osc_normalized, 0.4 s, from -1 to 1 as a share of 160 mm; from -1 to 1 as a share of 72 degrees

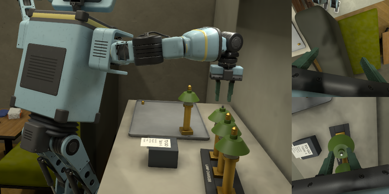R 101 -716 1081, 0 0 -100, 48 -88 0, 33. L 353 249 1213, 0 0 -100, 0 100 0, 110. Base. Camera -955 -1035 1382, 81 51 -28, 54 -84 4

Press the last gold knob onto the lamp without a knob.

[0.374, 0.198, 0.016, -0.001, -0.001, 0.130, 0.40, 0.000, 0.000, 0.000, 0.000, 0.000, 0.000, -1.00, 0.000, 0.000, 0.000]
